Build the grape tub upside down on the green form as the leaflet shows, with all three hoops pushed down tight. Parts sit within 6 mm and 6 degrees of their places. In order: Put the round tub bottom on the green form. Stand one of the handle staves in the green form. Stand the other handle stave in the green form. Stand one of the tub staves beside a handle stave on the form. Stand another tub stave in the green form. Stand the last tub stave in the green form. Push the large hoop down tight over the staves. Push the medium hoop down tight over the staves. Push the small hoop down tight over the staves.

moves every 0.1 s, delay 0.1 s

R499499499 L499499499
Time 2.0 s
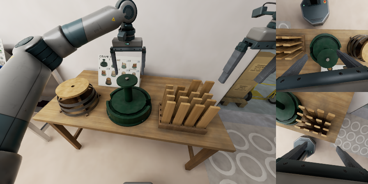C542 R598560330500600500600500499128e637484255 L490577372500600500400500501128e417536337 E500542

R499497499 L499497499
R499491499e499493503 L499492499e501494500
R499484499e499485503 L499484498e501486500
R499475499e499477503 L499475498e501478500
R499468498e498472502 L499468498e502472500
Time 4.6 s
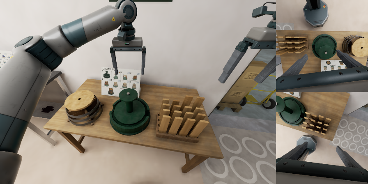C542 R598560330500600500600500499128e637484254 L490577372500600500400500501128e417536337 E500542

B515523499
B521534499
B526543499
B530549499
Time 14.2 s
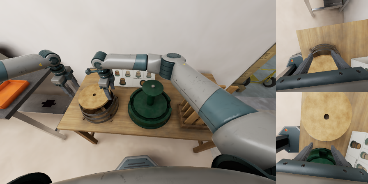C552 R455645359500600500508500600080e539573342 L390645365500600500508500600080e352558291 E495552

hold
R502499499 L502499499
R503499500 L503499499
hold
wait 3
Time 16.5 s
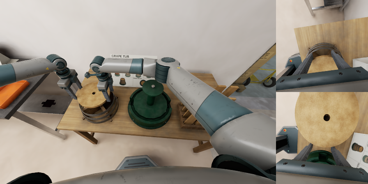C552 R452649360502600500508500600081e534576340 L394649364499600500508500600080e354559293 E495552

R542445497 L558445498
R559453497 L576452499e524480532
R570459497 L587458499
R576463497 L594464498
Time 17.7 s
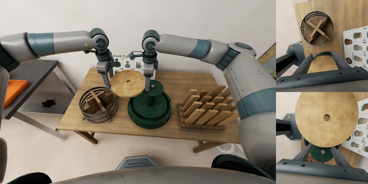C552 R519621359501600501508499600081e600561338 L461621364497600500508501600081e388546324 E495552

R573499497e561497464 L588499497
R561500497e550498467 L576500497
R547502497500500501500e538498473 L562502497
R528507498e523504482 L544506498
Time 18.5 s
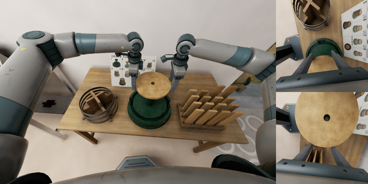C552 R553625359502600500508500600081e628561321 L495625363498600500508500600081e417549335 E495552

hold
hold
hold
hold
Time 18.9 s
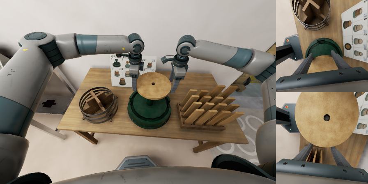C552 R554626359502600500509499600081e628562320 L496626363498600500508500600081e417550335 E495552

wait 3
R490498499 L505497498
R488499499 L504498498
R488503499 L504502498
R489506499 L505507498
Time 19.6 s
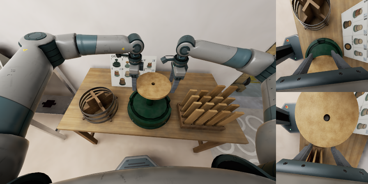C552 R553626359502600500508499600081e628562321 L496626363498600500508500600081e417550335 E495552

R491509498 L506510498
R492510499 L506510498
R495507498 L503507499
R497503498 L500503499
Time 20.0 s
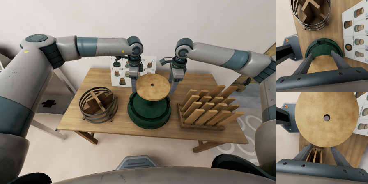C552 R553629359502600500509500600081e627564321 L495629363498600500508500600081e417552335 E495552

R498500498
hold
hold
hold
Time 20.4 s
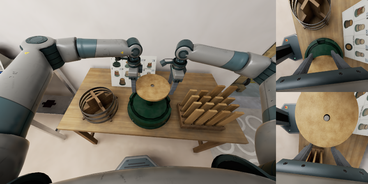C552 R553630359501600501509499600081e628565320 L495630364499600500508500600080e416553335 E495552

R506495498500500500460 L486498502500501499480
R512489497500500500460 L470497505500504499500
R514474497500500500460 L450495511500508500500
R511461497500500500488 L436494516500513499500
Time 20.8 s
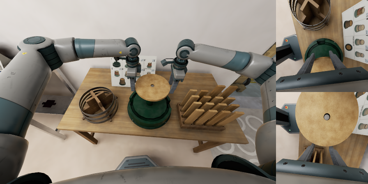C552 R554629358500600500509500600048e629564319 L492630364500600500510500600060e412553334 E495552

R516457497 L428493520499516499500
R527462497e517479486 L425493522499518499500
R548474497 L425493523499519500500e456496480
R568485497 L426494523499519500500e460496479
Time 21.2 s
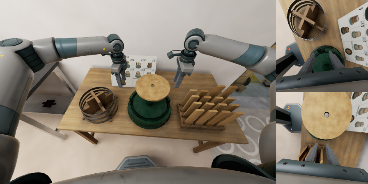C552 R560618358500600501509499600036e634558316 L472629371501600499525500597060e397552329 E495552

R582492497 L426497523500519500500e463499480
R589496496 L425501523500519499500e467503481
R591496496 L424507523500519499500e471505482
R591497496 L424512523499519499500e477509485
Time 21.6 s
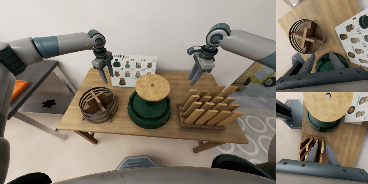C552 R583614358500600500508500600036e647555301 L448627379502600498545501589060e384551323 E495552

R589497497 L425517523500519499500
R586498497e521496458 L426520522500518499500
R577499497 L427522522500518499500
R566503497 L428524521500518499500
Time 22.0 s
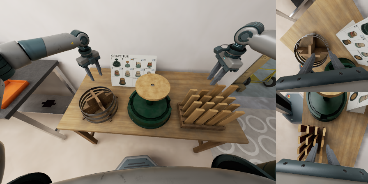C552 R612613357500600500508500600036e656553284 L425631387503600497563501578060e376553318 E495552

R547514497 L434530519501516500500
R530524498 L443536517501514500500
R515528498 L458542512501510500500
R506525499 L473546507501507500500
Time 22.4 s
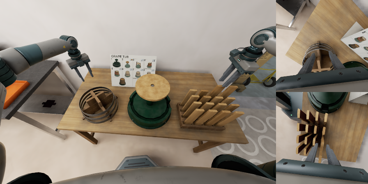C552 R630617356500600500508500600036e660554276 L403641394504600496576500566060e375559316 E495552

R502516499 L486547503
L494545501
L498537500
L499529499
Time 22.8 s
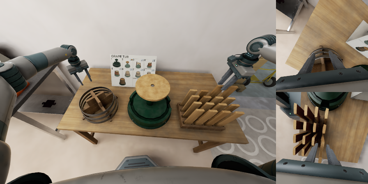C552 R631624356500600500509500600036e660555275 L397656396504600496579500561060e378567317 E495552

L500518499
L500509499
hold
hold
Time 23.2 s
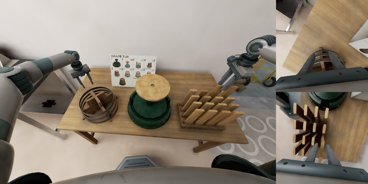C552 R632624356500600500509500600036e660555275 L397664396503600496579500561060e380572318 E495552

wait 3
R498499499 L499499498
R497499498 L498500498
hold
hold
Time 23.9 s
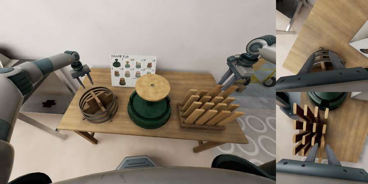C552 R631624356500600500509500600036e660555275 L396664396503600496579500561060e380572317 E495552

R499498499
hold
hold
R499499499500500500464
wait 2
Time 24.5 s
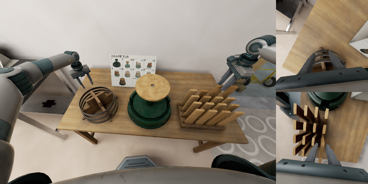C552 R631624356500600500509500600029e660555275 L396664396503600496579500561060e380572317 E495552

hold
R499491499
R499477499
R499461500
R498451501
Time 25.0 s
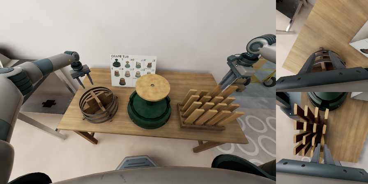C552 R631622356500600500509500600015e660555275 L396664396503600496579500561060e380572317 E495552

R496452511
R494461526
R487471538e481493544 L499499499
R476479543e477495549
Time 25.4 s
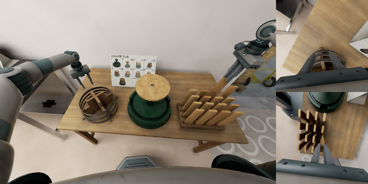C552 R630608359500600500509500600015e658553280 L396664396503600496579500561060e380572318 E495552

R459485537e476496547
R440488524e474498544
R424491512501497500500e474499542
R414491505501493500500e471499542
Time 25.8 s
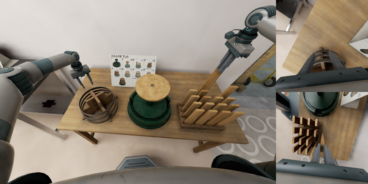C552 R620603371500600500509500600015e651551293 L396664396503600496579500561060e380572317 E495552

R416493498500483500500e471498539
R427494490499470499500
R440495483499459499500
R452495478499453498500
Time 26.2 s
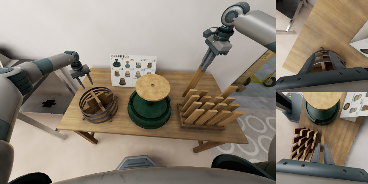C552 R594601372501600500493500600015e644551305 L396664396503600496579500561060e380572317 E495552

R459495475499450499500
R463495474498449498500
R464496475498448498500e487498514
R463498477497448498500e485495516
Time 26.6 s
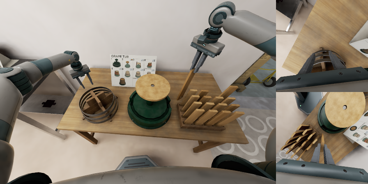C552 R580600366503600500443502582015e640551310 L396664396503600496579500561060e380572317 E495552

R463500481497449499500e484488516
R463503485497451499500e482491518
R468504488498458500500e483493516
R474504491498467500500
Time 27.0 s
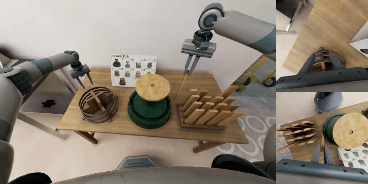C552 R569600360505600500408505539015e635548315 L396664396503600496579500561060e380572317 E495552

R482503494499478501500
R490502496499488500500
hold
hold
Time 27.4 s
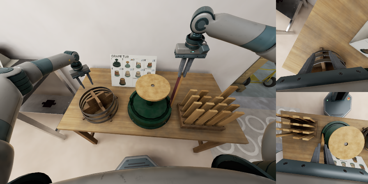C552 R562602358505600500401505510015e632547318 L396664396503600496579500561060e380572317 E495552

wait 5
R501499499
hold
hold
hold
hold
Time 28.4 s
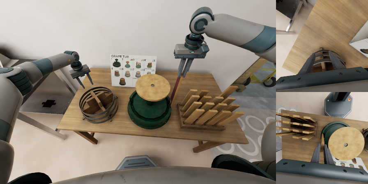C552 R561602358505600500400505508015e632548318 L396664396503600496579500561060e380572317 E495552

hold
R498506499
R496515500
R493525500
R492531500500500499500
R491534500
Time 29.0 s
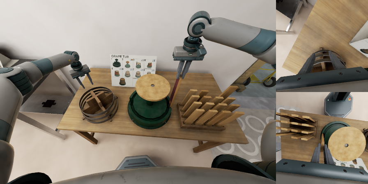C552 R561606358505600500400505508015e631550319 L396664396503600496579500561060e380572317 E495552

R490533499500500498500
R489530499500500498500
R490525499500500498500
R490520499500500497500
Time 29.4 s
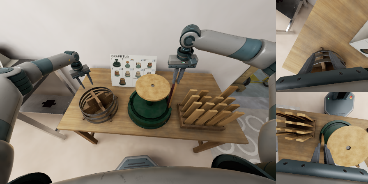C552 R558617358507600500401507508015e629555321 L396664396503600496579500561060e380572317 E495552

R491515500
R494510499
hold
hold
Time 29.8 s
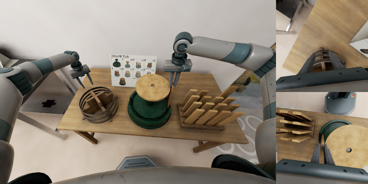C552 R555623359510600499401510508015e626558323 L396664395503600496579500561060e380572317 E495552

hold
hold
R500501499500500500522
hold
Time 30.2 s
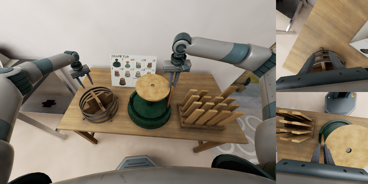C552 R554623359510599500401510508015e625558324 L396664396503600496579500561060e380572317 E495552

hold
hold
R500492498
R499481499
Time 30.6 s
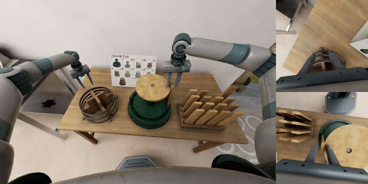C552 R554624359510599499401510508037e625558324 L396664396503600496579500561060e380572317 E495552

R504474499501503500500
R513475498501507500500
R530481497501515501500
R549488497502523501500e534493471
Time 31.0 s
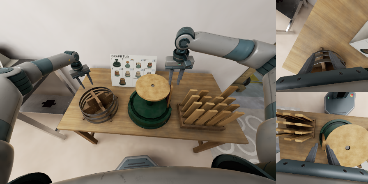C552 R557617358510599500401510513037e626556323 L396664396503600496579500561060e380572317 E495552

R567493497503531502500e546494457
R580496496503537502500
R586497495503540503500
R589497495503541503500
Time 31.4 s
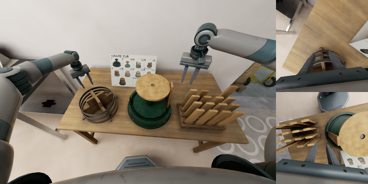C552 R577614358508600500411507545037e639553311 L396664396503600496579500561060e380571317 E495552

R589497495503541502500
R589497496503542502500
R589497495502542502500e528496449
R589497495502542502500
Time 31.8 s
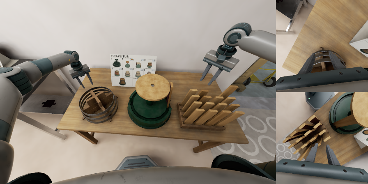C552 R605614357504600500440502580037e653553292 L396663396503600496579500561060e380572317 E495552

R587496495502541502500
R584496495501539501500
R576498496501535501500
R565501496501530501500
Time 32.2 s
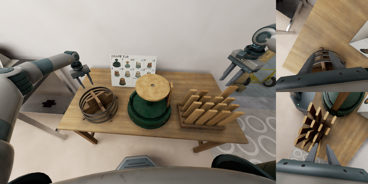C552 R633613356501600500481500598037e660552276 L396664396503600496579500561060e380572318 E495552

R549510497501523500500
R532521497500515500500
R518527498500509500500
R508527498
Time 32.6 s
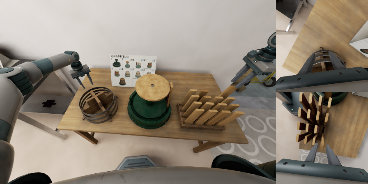C552 R648617355500600500506500600037e662553271 L396664396503600496579500561060e380572318 E495552

R503520498
R500512498
hold
hold
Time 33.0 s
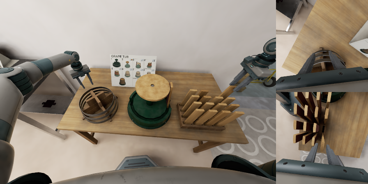C552 R650624354500600500508500600037e662554270 L396664396503600496579500561060e380572317 E495552

R499499499
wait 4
R498498499
hold
R498498499
hold
hold
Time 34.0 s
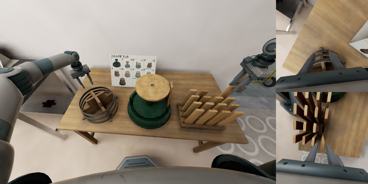C552 R649624355500600500508500600037e662554270 L396664396503600496579500561060e380572317 E495552

R499498499500500499464
hold
hold
hold
hold
